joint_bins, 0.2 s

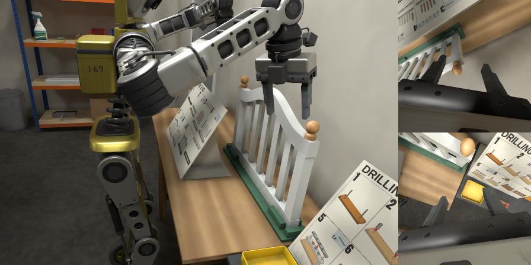R joints 94 90 -65 101 -88 105 152, 369 -488 383, 25 -1 -97, 60 -78 16, 70. L joints 108 23 -79 104 -81 102 -137, 403 45 393, 20 0 -98, 62 77 13, 70. Torso joints 477. Base. Camera 43 -1019 588, 22 88 -41, 98 -21 5

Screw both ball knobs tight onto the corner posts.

done
